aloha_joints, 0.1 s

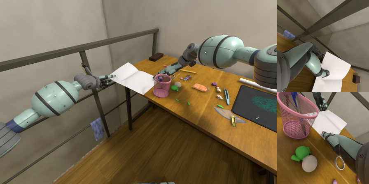R joints 103 28 -124 50 -36 58 120, 695 -226 740, -4 -10 -99, 42 90 -11, 29, tips 55 104 74, 27 143 97, 4 154 102, -17 145 98. L joints 58 36 -58 87 40 -48 156, 740 143 751, 65 -74 -15, -42 -52 74, 34, tips 15 -13 125, 15 -80 125, 6 -44 74, -10 -40 66. Torso joints 167. Camera 131 -3 1124, 78 -3 -63, -4 -100 0
[1.011, 0.636, -1.005, 1.527, 0.692, -0.846, 2.730, 0.35, 0.015, -0.013, 0.125, 0.015, -0.080, 0.125, 0.006, -0.044, 0.074, -0.010, -0.040, 0.066, 1.793, 0.482, -2.157, 0.871, -0.636, 1.005, 2.098, 0.31, 0.055, 0.104, 0.074, 0.027, 0.143, 0.097, 0.004, 0.154, 0.102, -0.017, 0.145, 0.098, 0.167]

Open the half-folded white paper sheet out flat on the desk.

[1.022, 0.608, -1.007, 1.490, 0.691, -0.843, 2.721, 0.35, 0.015, -0.013, 0.125, 0.015, -0.079, 0.125, 0.006, -0.044, 0.074, -0.010, -0.040, 0.066, 1.786, 0.462, -2.172, 0.847, -0.645, 1.026, 2.107, 0.27, 0.056, 0.104, 0.074, 0.027, 0.143, 0.097, 0.003, 0.147, 0.109, -0.017, 0.144, 0.098, 0.167]
